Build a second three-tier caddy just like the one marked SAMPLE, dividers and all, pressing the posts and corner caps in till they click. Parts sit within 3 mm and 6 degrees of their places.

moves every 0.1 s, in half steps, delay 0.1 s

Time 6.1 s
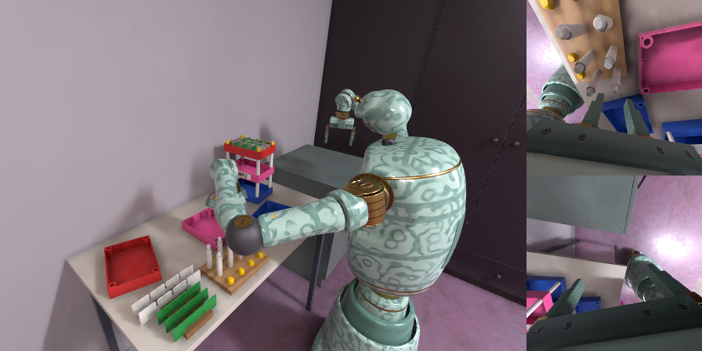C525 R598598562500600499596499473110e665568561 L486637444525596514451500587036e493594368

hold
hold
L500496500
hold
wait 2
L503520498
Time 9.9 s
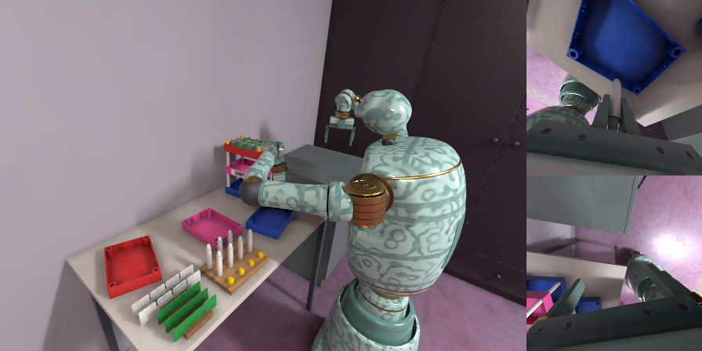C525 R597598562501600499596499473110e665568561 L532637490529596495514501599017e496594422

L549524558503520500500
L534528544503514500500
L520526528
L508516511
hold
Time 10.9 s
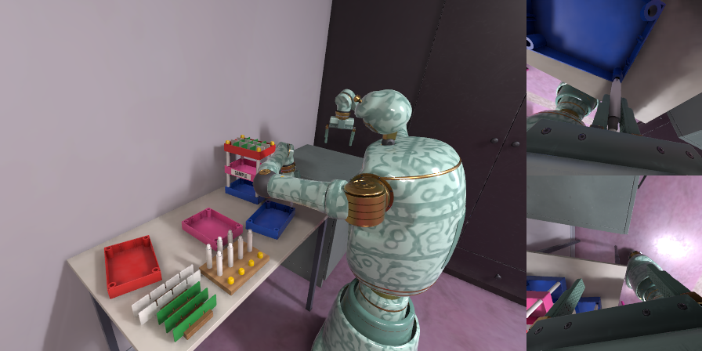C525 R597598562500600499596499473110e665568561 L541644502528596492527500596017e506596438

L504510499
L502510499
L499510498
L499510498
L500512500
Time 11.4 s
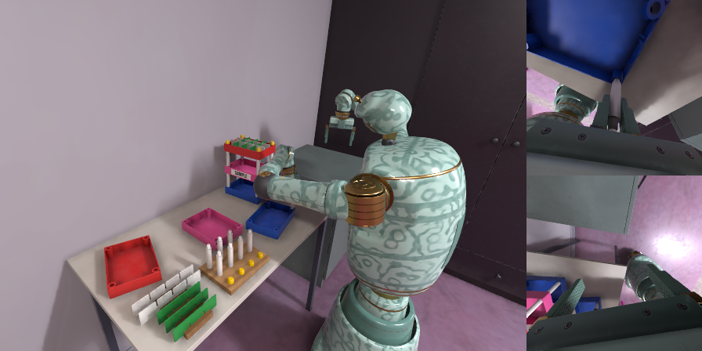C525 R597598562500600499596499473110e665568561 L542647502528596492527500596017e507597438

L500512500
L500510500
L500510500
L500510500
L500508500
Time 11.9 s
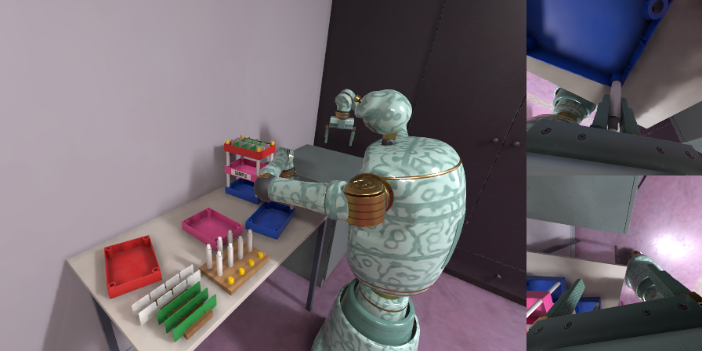C525 R597598562500600499596499473110e665568561 L542650502529595492527500596017e507599438

hold
hold
L500500500
hold
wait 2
L500500500500500500519
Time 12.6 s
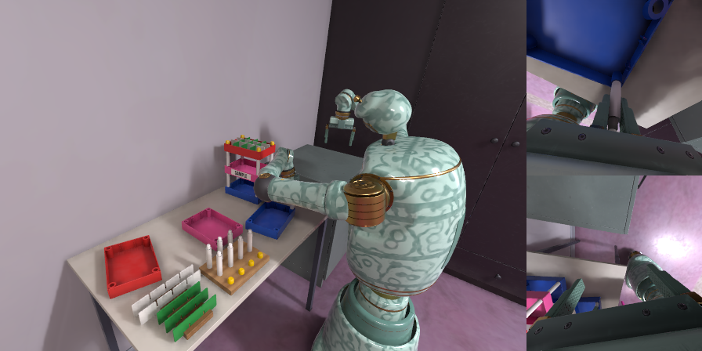C525 R597598562500600499596499473110e665568561 L542650503528596492527500596017e507599438

hold
hold
hold
L502496499
L502486499
L503472498
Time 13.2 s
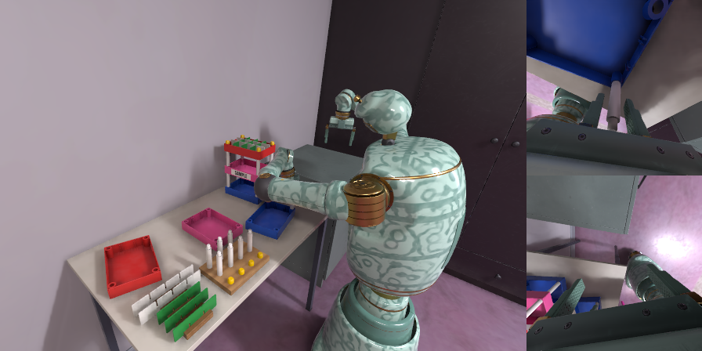C525 R597598562500600499596499473110e665568561 L542650503529595492527500596036e507599438

L503452498
L502434496
L496436491
L491448484
L480464462500504500500
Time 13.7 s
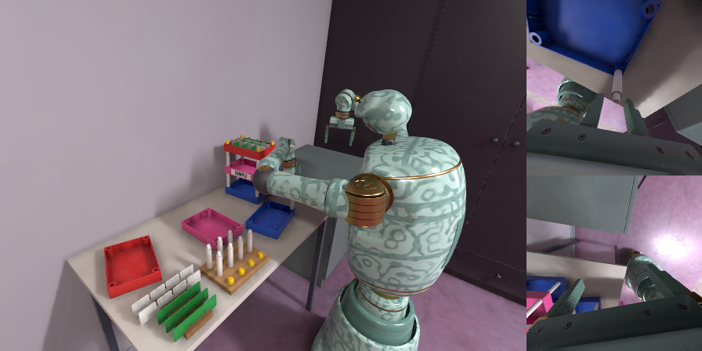C525 R597598562500600499596499473110e665568561 L542637502528596492527500596036e505591438

L465476441500506500500
L454486422499508498500
L447492412499510498500
L441500410500512500500
L436504410498512501500
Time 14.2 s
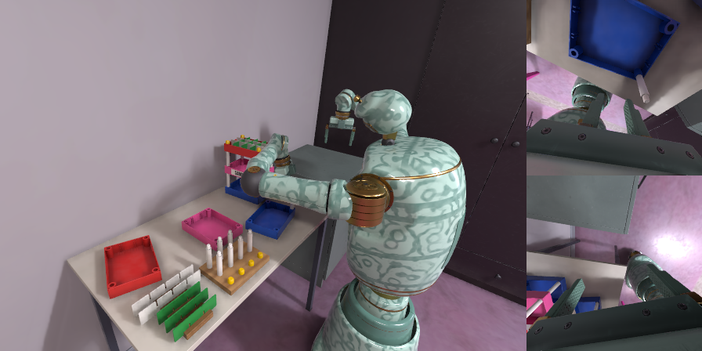C525 R597598562500600499596499473110e665568561 L532631485528596491532499595036e496588423

L436508410498512501500
L438508409497512500500e481498408
L437508408499512498500
L438508409500510500500
L439510411498510501500
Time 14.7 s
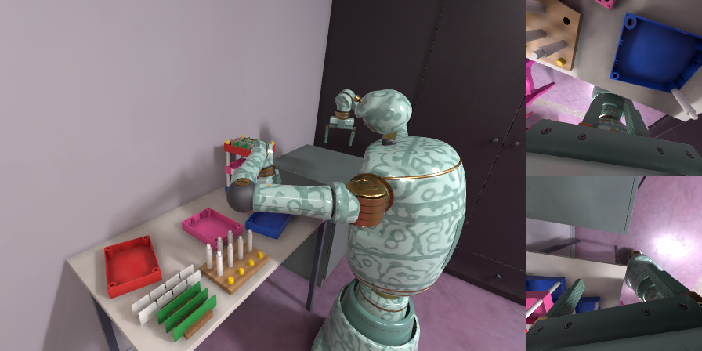C525 R597598562500600499596499473110e665568561 L515633461527596488542499591036e490586397

L440512413498512501500
L445512419498510501500
L449512426498508501500
L461512442
L474512460
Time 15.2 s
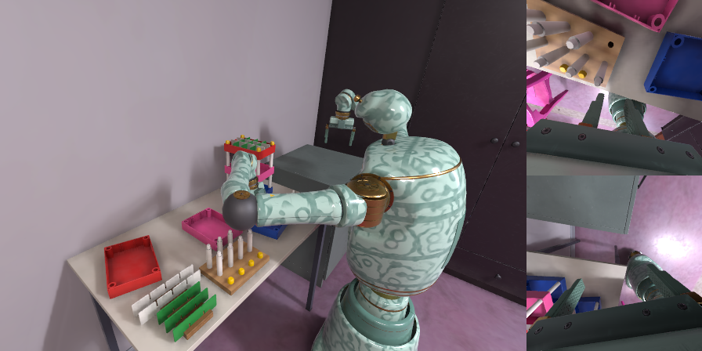C525 R597598562500600499596499473110e665568561 L498636437525596486551499586036e491583373

L487510478500502500500
hold
hold
hold
hold
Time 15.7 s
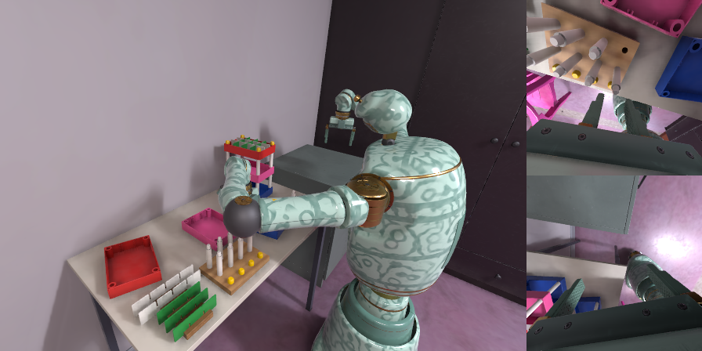C525 R597598562500600499596499473110e665568561 L495638433525596486551499586036e492583371

L500518500498500501500
L498540501
L498556501
L500562500
L500554497500500500500
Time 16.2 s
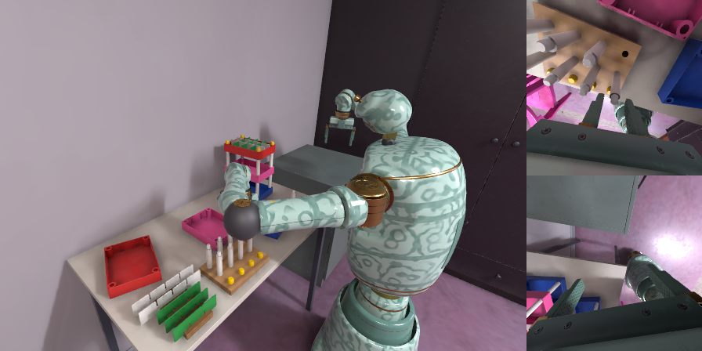C525 R597598562500600499596499473110e665568561 L495645434525596485551500586036e492587372

L499536498
L500518500
hold
hold
L500498500500500500464
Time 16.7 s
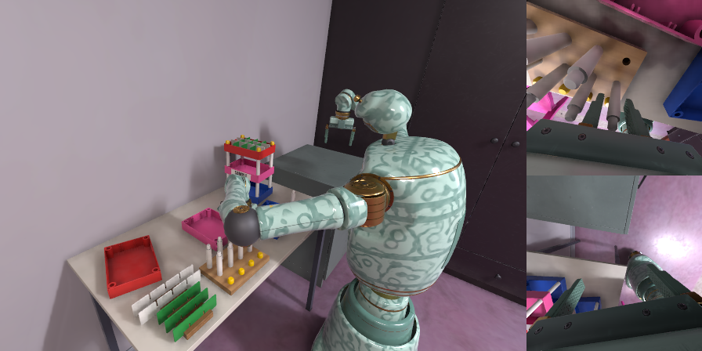C525 R597598562500600499596499473110e665568561 L495654433525596484551500586036e492591372

hold
hold
hold
hold
hold
L500482497
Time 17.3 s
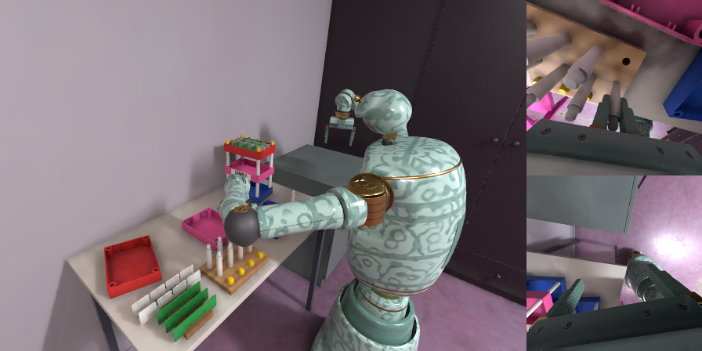C525 R597598562500600499596499473110e665568561 L495654433525596484551500586017e492591372

L500466497
L505458504500496500500
L511460512500492500500
L518460522500484500500
L525462531500474500500
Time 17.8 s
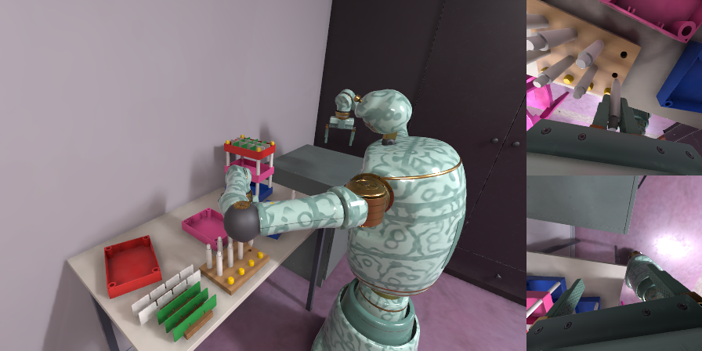C525 R597598562500600499596499473110e665568561 L496645435525596486548500588017e492588372

L529464541500468500500
L530468550500464500500
L528474553500462497500
L527480555502462499500
L522484555500464500500
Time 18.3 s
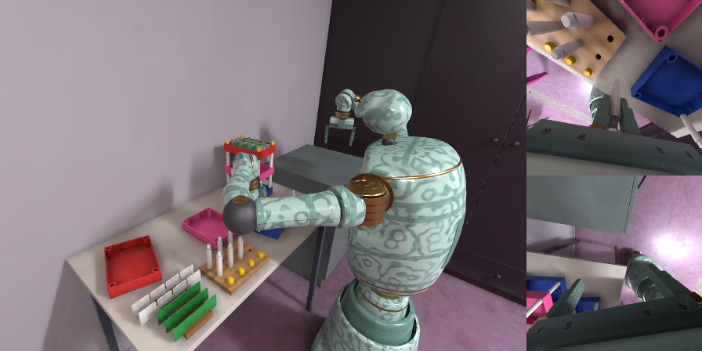C525 R597598562500600499596499473110e665568561 L504637448529596494517501599017e490588379

L521488557500464500500
L519492558502462499500
L517494559503462500500
L515498558501462502500
L512502558500462500500
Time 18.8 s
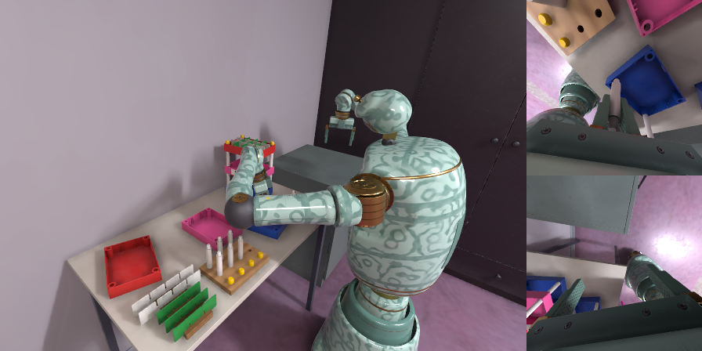C525 R597598562500600499596499473110e665568561 L510634464529596505482500598017e490592389

L510504559502462499500
L509506557502464499500
L506506557501464502500
L506506557501462502500
L506506560501462502500
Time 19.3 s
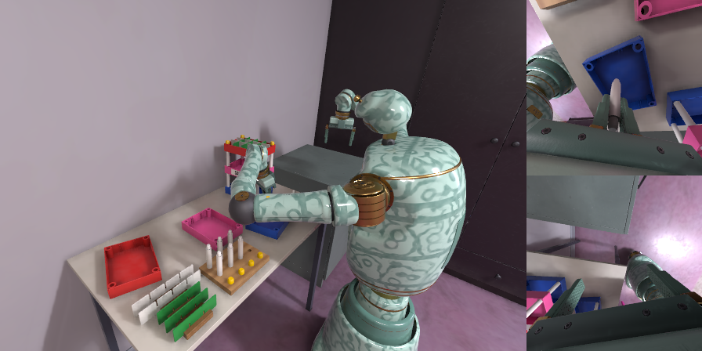C525 R597598562500600499596499473110e665568561 L512636480525596515449501586017e491597401

L506508560500462500500
L505508558500462500500
L503510559501462502500
L501510560501462502500
L501510560501462502500
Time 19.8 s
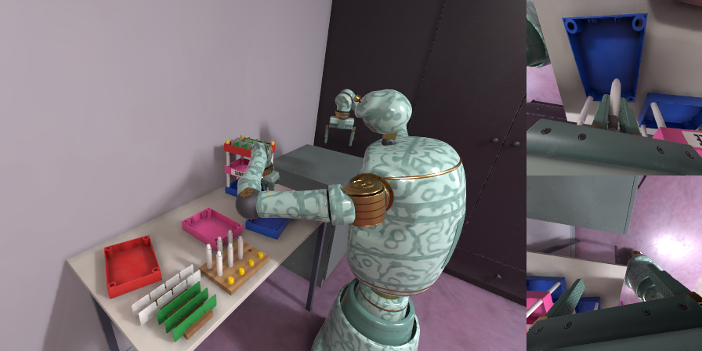C525 R597598562500600499596499473110e665568561 L513639497519596522422501562017e494600413

L501510563503464500500
L501510563503464500500
L502512558501466502500
L500514549501472502500
L501514539501482502500
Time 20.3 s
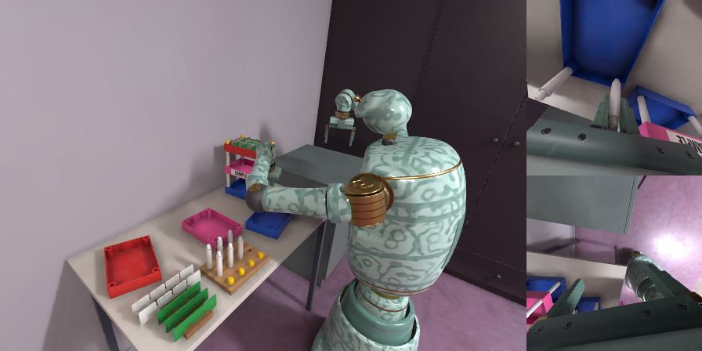C525 R597598562500600499596499473110e665568561 L513642514510596528406500533017e501603427

L502512530501492502500
L502508516
hold
L502498499500500500500
L502498499
hold
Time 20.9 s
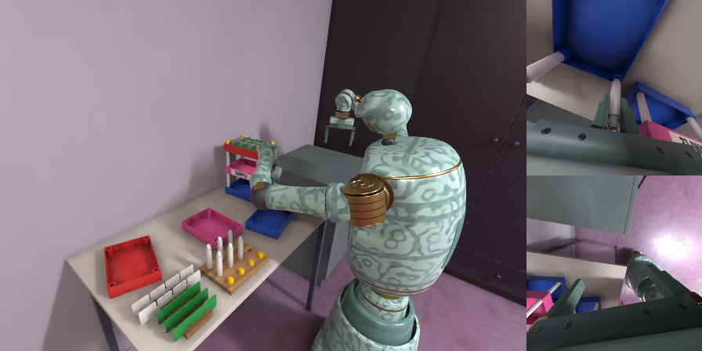C525 R597598562500600499596499473110e665568561 L514644520508596528404500527017e504604432

L498500501
L497502502497500500500
L498506501
L500510500
L499510498
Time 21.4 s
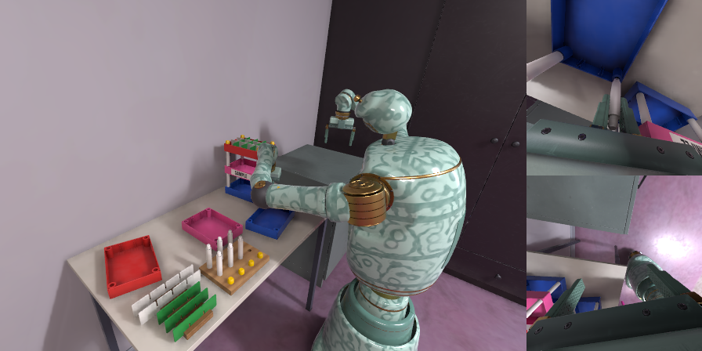C525 R597598562500600499596499473110e665568561 L513645520508596527404501527017e505604433

L502510499
L502510499
L502510499
L500510500
L500512500
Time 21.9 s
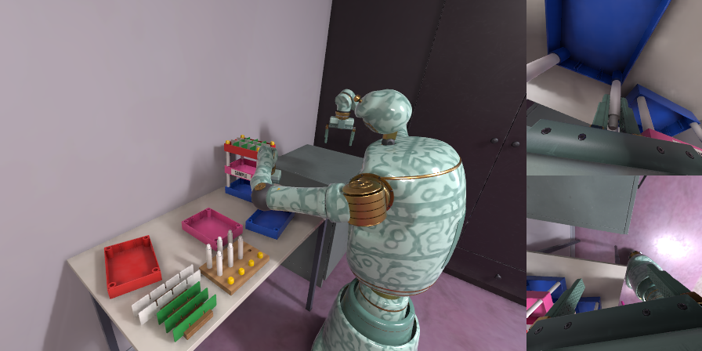C525 R597598562500600499596499473110e665568561 L513648520508596527404500527017e505605433

L502510499
L502510499
hold
hold
L500500500500500500500
hold
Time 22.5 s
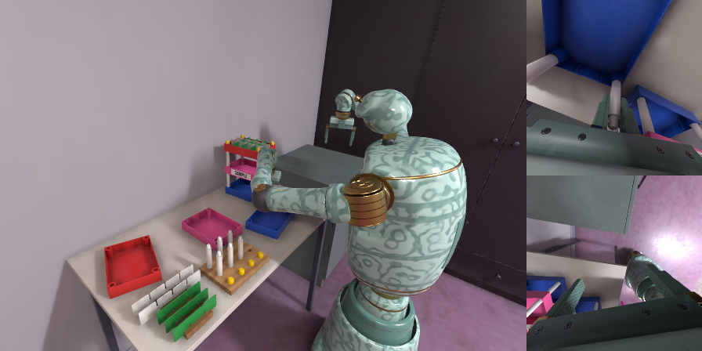C525 R598598562500600499596499473110e665568561 L513649520508596528404500527017e505606433

hold
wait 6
L500500500500500500519
hold
hold
hold
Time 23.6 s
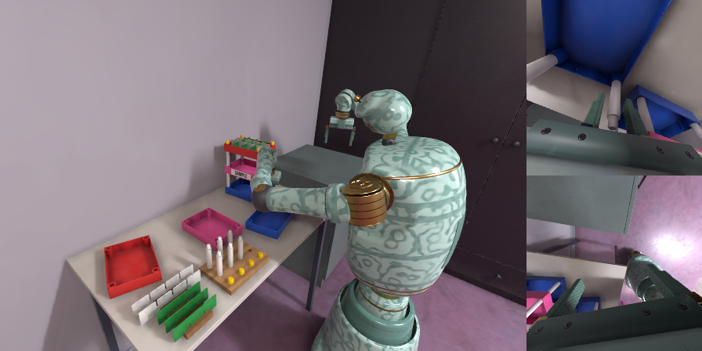C525 R597598562500600499596499473110e665568561 L513649520508596528404500527036e505606433

L502492499
L500480500498500501500
L498464501
L501448502
L502440499
